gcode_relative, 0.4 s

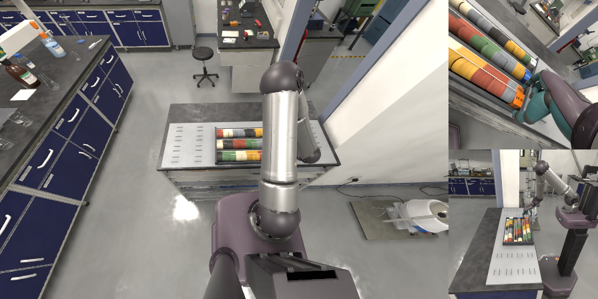R 398 -184 69, 0 0 -100, 100 1 0, 38, tips 15 10 124, 15 83 125, 6 43 72, -10 41 63, -22 40 56. Base. Camera 10 150 798, 51 -2 -86, -4 -100 0

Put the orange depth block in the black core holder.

G91 G1 X-54.5 Y14.0 Z70.7 A0.0 B-0.4 C-0.5 S38.1
M100 (ring) 0.1 -0.2 2.4
M100 (little) -0.2 -0.3 1.4
